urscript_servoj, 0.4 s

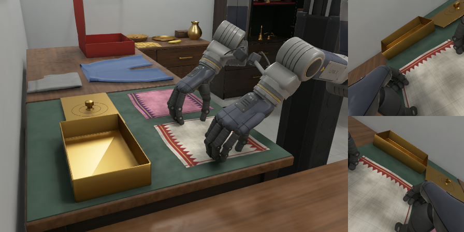R joints -68 3 21 103 -28 -76 55, 395 25 16, 5 13 -99, 99 -11 4, 49, tips 15 15 124, 21 79 126, 4 79 125, -12 80 122, -27 82 110. L joints 11 -8 0 113 18 -70 -16, 413 197 16, 2 -14 -99, -99 11 -3, 50, tips 15 -15 125, 21 -79 125, 4 -80 125, -12 -80 122, -27 -81 109. Torso joints 572. Base. Camera 804 658 359, -45 -80 -41, -88 48 1
servoj([-1.1785, 0.0589, 0.3697, 1.7990, -0.4840, -1.3300, 0.9517]) # right
rq_move(124) # right
set_thumb([0.015, 0.015, 0.124]) # right
set_index([0.021, 0.079, 0.126]) # right
set_middle([0.004, 0.079, 0.125]) # right
set_ring([-0.012, 0.080, 0.122]) # right
set_little([-0.027, 0.082, 0.110]) # right
servoj([0.1945, -0.1407, 0.0013, 1.9758, 0.3188, -1.2193, -0.2709]) # left
rq_move(122) # left
set_thumb([0.015, -0.015, 0.125]) # left
set_index([0.021, -0.079, 0.125]) # left
set_middle([0.004, -0.080, 0.125]) # left
set_ring([-0.012, -0.080, 0.122]) # left
set_little([-0.027, -0.081, 0.109]) # left
set_torso([0.572])
set_base([0.000, 0.000, 0.0000])

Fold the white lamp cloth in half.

servoj([-1.1777, 0.0564, 0.3706, 1.7924, -0.4832, -1.3263, 0.9536]) # right
rq_move(152) # right
set_thumb([0.016, 0.024, 0.123]) # right
set_index([0.021, 0.074, 0.125]) # right
set_middle([0.004, 0.076, 0.124]) # right
set_ring([-0.012, 0.073, 0.122]) # right
set_little([-0.027, 0.075, 0.110]) # right
servoj([0.1897, -0.1257, -0.0041, 1.9625, 0.3017, -1.2376, -0.2565]) # left
rq_move(152) # left
set_thumb([0.016, -0.026, 0.124]) # left
set_index([0.021, -0.074, 0.125]) # left
set_middle([0.004, -0.078, 0.125]) # left
set_ring([-0.012, -0.074, 0.122]) # left
set_little([-0.027, -0.076, 0.109]) # left
set_base([0.000, 0.000, -0.0001])
